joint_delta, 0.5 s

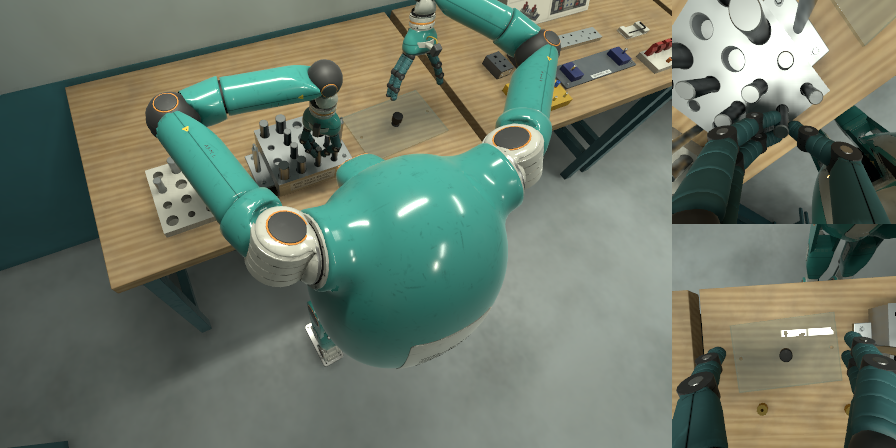R joints 74 68 -48 102 110 -115 -34, 371 -273 1047, -34 1 -94, 2 100 0, 126, tips 0 -75 146, 12 74 147, -12 74 147. L joints 91 39 -69 119 -88 92 -37, 321 25 978, 0 0 -100, -71 -70 0, 4, tips 0 11 145, 12 -11 146, -12 -8 146. Torso joints 487. Base. Camera -211 302 1771, 37 -26 -89, -43 -90 8

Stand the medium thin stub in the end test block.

Ri500500500m500500500 L487496489502481492501496t500489495i500510496m500507497
